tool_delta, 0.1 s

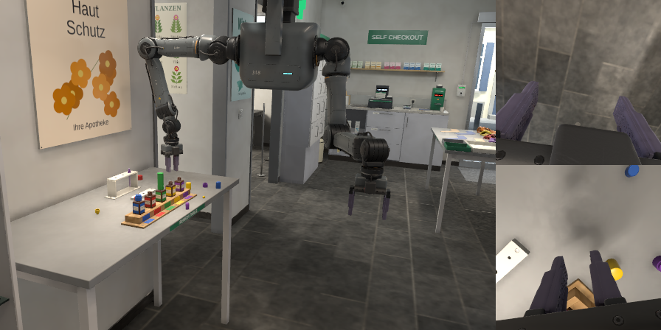R -351 495 1878, 0 100 0, 77 0 64, 29. L 400 448 1217, 0 100 0, -96 0 29, 94. Base. Camera 1473, 1 24 97, 100 -3 0

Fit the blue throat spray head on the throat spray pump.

R536538516500500469500 L500500500 B500500500
